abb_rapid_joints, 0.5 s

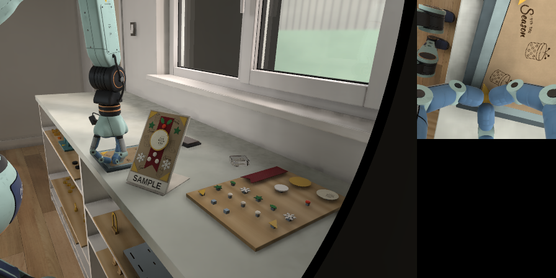R joints -16 31 133 -19 7 46, 304 99 16, 0 0 -100, 98 -20 0, 8, tips 0 -12 132, 11 6 133, -10 5 133. Torso joints 258. Base. Camera 60 -741 373, 55 78 -31, 83 -56 4
MoveAbsJ [-16.1,31.1,133.4,-18.9,7.3,46.1], vmax, fine, tool0;
g_MoveTo 7.8;
Set_thumb [0.0,-12.3,132.4];
Set_index [10.8,5.5,132.6];
Set_middle [-10.1,5.3,132.7];
Set_torso [257.8];
Set_base [0.0,0.0,0.0];

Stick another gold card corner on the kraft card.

MoveAbsJ [-16.2,31.9,133.2,-20.9,6.7,48.2], vmax, fine, tool0;
g_MoveTo 4.8;
Set_thumb [0.0,-11.1,131.5];
Set_index [8.7,5.2,131.7];
Set_middle [-8.6,4.9,131.9];
Set_base [-0.1,0.1,0.0];
